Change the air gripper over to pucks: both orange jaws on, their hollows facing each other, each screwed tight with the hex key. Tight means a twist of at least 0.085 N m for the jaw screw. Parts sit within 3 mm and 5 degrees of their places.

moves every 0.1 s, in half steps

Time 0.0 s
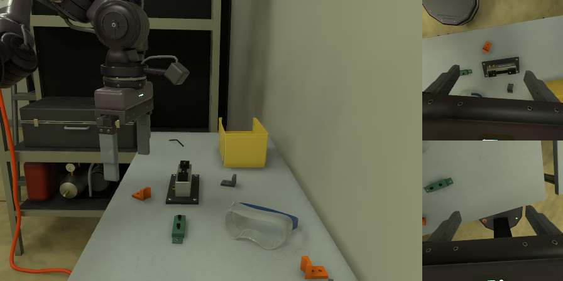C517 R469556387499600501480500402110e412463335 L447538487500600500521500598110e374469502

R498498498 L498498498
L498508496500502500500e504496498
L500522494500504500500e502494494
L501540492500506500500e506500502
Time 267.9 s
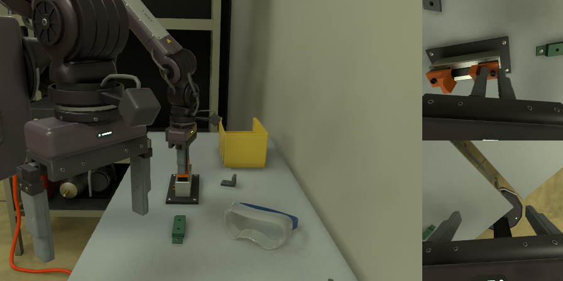C517 R472556336500600501439500421110e398463314 L483597479500600500484500401017e432471484

L496498500502440500500
L498500500502440500500
L498500498500440500500
L498498500500440500500
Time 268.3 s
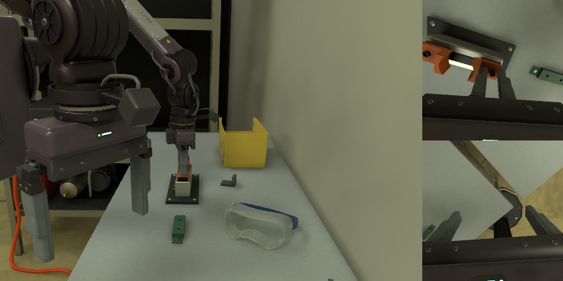C517 R472556336500600501439500421110e398463314 L483598479499600500530500405017e430474486

L498498500500440500500
L498498500500440498500
L498498500500440498500
L496498500500440500500
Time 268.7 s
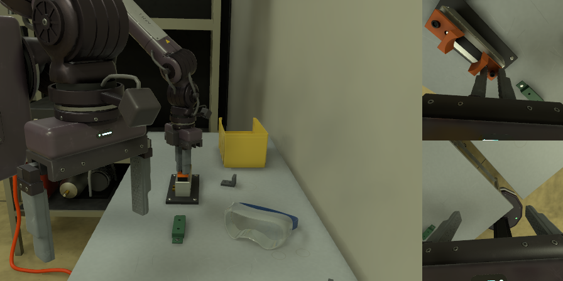C517 R472556336500600501439500421110e398463314 L483598480500600500570500428017e428476488

L496498500500442500500
L498498498500442500500
L496498498500440500500
L498498500500440500500
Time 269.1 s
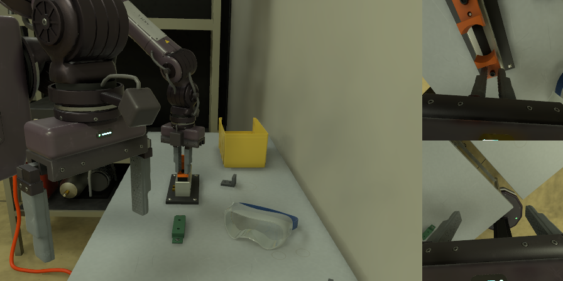C517 R472556336500600501439500421110e398463314 L483597480500600500594500467017e426478490

L498498500500440500500
L498498500500448500500
L496500500500470500500
hold
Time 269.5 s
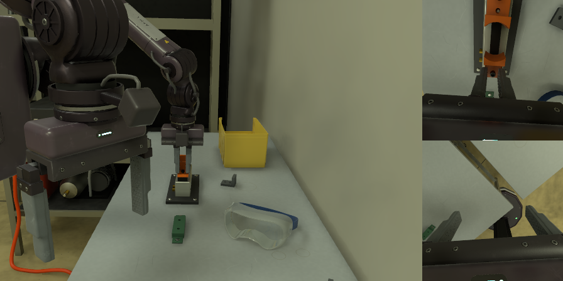C517 R472556336500600501439500421110e398463314 L483598480500600500600500503017e425480491

hold
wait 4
L498498500500500500497
hold
hold
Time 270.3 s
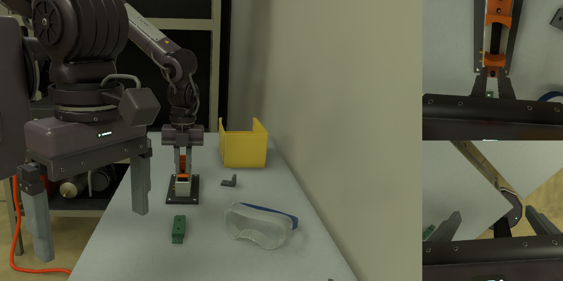C517 R472556336500600501439500421110e398463314 L483598480500600500600500503014e425480491

hold
L498498498500500500497
hold
L496498500500500500497
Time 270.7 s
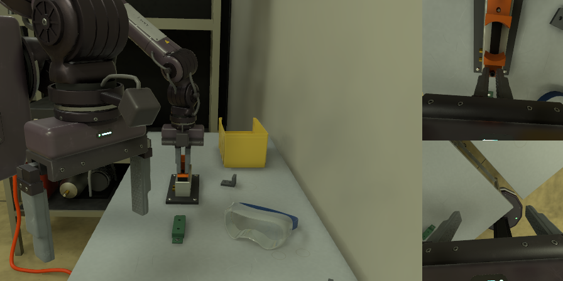C517 R472556336500600501439500421110e398463314 L483598480500600500600500503009e425480491

hold
hold
hold
hold
hold
hold
hold
L498498500
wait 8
L498498500500510500500
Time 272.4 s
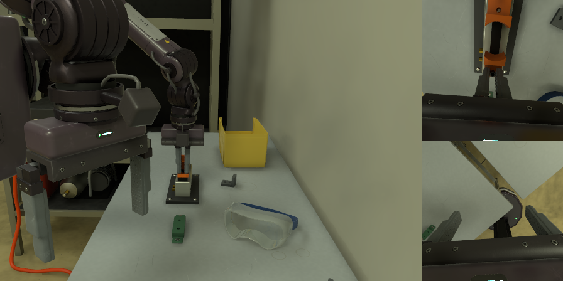C517 R472556336500600501439500421110e398463314 L483598480500600500600500503009e425480491

L498498500500540500500
L498498500500566500500
L496498500500576498500
L496498500500578498500
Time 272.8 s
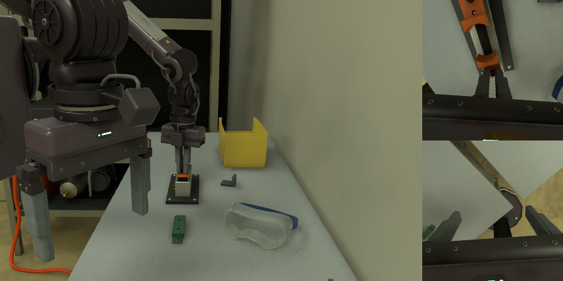C517 R471556336500600501439500421110e398463314 L483598480499600500595501468009e427477489

L496498500502578500500
L496498500502578500500
L498498500500576500500
L498498500500576500500
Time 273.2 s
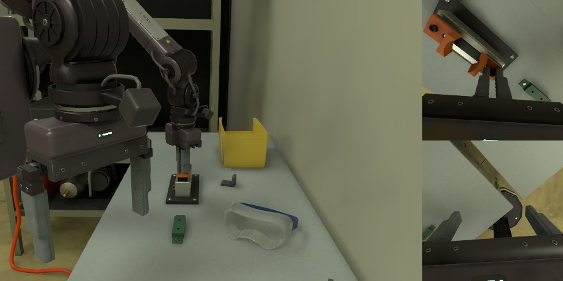C517 R472556336500600501439500421110e398463314 L483598480500600500560500420009e430474486

L498498500500578500500
L498498500500578500500
L498498500500578500500
L496498500500578500500
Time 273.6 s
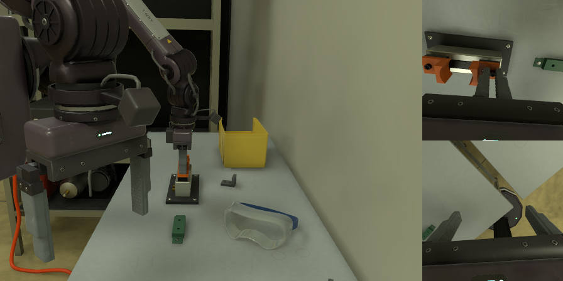C517 R471556336500600501439500421110e398463314 L483598479500600500496500400009e433470483

L496498500500576500500
L498498500500576500500
L498498500500578500500
L498498500500578498500
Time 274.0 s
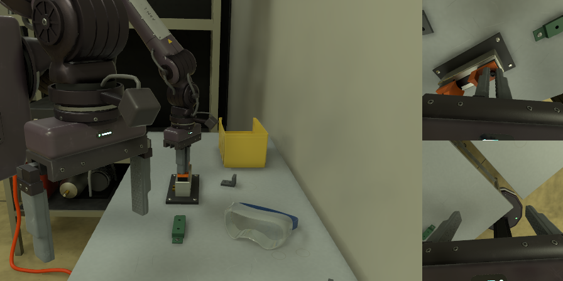C517 R471556336500600501439500421110e398463314 L483598479500600500441500419009e436467479

L498498500500576500500
L496498500500576500500
L496498500500578500500
L498498500500578500500
